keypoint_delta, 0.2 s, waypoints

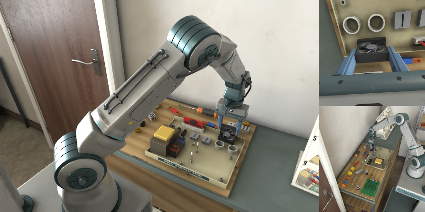R 258 627 724, 0 100 -1, -86 1 51, 59. Base. Camera 702, -1 57 82, 100 2 0

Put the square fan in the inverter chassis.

R501507501491500504508500494 B500500500
